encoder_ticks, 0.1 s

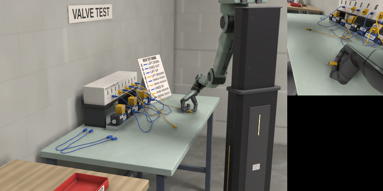R joints 15 28 53 36 -106 -85, 526 -6 -3, -41 6 -91, 16 99 0, 3, tips 23 39 128, 24 70 131, 8 52 89, -14 48 80. Torso joints 733. Base. Camera -1643 1251 748, 89 -38 -24, -39 -92 -1
2219,2370,2649,2456,844,1081,3,23,39,128,24,70,131,8,52,89,-14,48,80,733,0,0,2048

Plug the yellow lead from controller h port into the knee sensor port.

2220,2368,2651,2455,842,1082,0,24,54,120,27,56,122,8,52,85,-14,48,75,733,0,0,2048
